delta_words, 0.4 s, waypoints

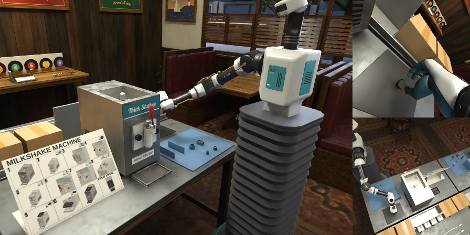R -142 670 1626, 12 98 13, -75 0 67, 27, tips 15 26 124, 23 68 125, 6 68 125, -10 40 66, -21 39 60. Base. Camera 759, 1 36 93, 100 -3 0

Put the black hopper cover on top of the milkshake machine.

R right 5 down 54 away 9 tipaway 0 open 31t500484500i500516500m500516500r500500500l500500500 B500500500
